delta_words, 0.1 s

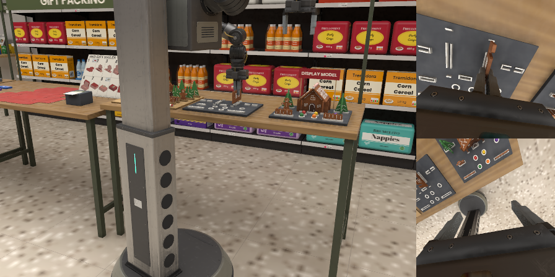R 366 37 1540, 0 100 0, 76 0 -65, 110. L 151 356 1905, 0 100 0, 91 0 -42, 5. Base. Camera 1285, 0 31 95, 100 0 0

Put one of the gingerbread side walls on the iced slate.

R right 0 L left 1 down 2 tipaway 0 close 5 B500500500
